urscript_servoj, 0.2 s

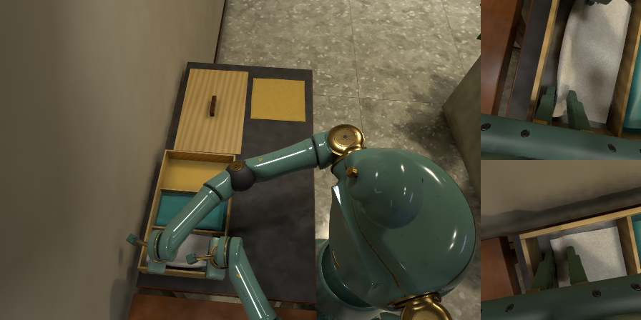R joints 92 6 -74 46 86 -103 89, 716 -123 833, 27 -15 -95, -32 -94 6, 20. L joints 79 3 -70 86 82 -109 90, 563 -72 835, 34 -18 -92, -32 -95 6, 20. Torso joints 211. Base. Camera 531 238 1958, -12 -50 -86, -97 23 0
servoj([1.6071, 0.1086, -1.2944, 0.8098, 1.5090, -1.7917, 1.5537]) # right
rq_move(209) # right
servoj([1.3866, 0.0538, -1.2297, 1.5066, 1.4250, -1.8960, 1.5768]) # left
rq_move(209) # left
set_torso([0.211])
set_base([0.000, 0.000, 0.0000])

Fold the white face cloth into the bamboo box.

servoj([1.6179, 0.1191, -1.2828, 0.8340, 1.5237, -1.8071, 1.5684]) # right
servoj([1.4124, 0.0475, -1.2301, 1.5049, 1.4598, -1.9349, 1.5971]) # left
set_base([0.000, 0.000, -0.0001])
